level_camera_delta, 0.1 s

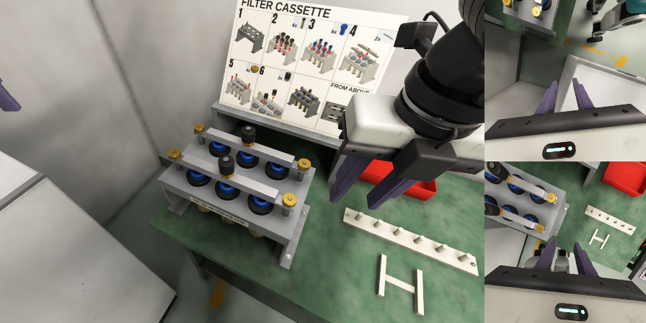R 170 286 177, 1 99 10, 98 1 -20, 44. L -374 205 273, 0 100 0, 0 0 -100, 38. Base. Head 3 49. Camera 593, 0 76 65, 100 0 0

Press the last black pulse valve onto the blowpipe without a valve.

R518514476499500499500 L500500500500500500500 B500500500 E501500
